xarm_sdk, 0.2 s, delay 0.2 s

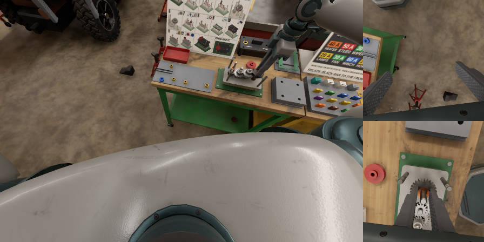R 471 -456 97, 0 0 -100, -91 40 0, 23. L 657 267 294, 0 0 -100, 0 100 0, 128. Head -10 69. Camera 110 -11 552, 35 -6 -93, -17 -98 0
right.set_servo_cartesian([470.7, -456.4, 97.0, -179.9, 0.0, -113.8])
right.set_gripper_position(152)
left.set_servo_cartesian([657.0, 266.8, 294.3, 179.9, -0.1, -180.0])
left.set_gripper_position(850)
head.move(-10.1, 68.8)

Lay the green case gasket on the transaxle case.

right.set_servo_cartesian([470.7, -456.7, 102.6, -179.9, 0.0, -113.8])
right.set_gripper_position(239)
left.set_servo_cartesian([657.1, 266.9, 294.2, 179.9, -0.1, -180.0])
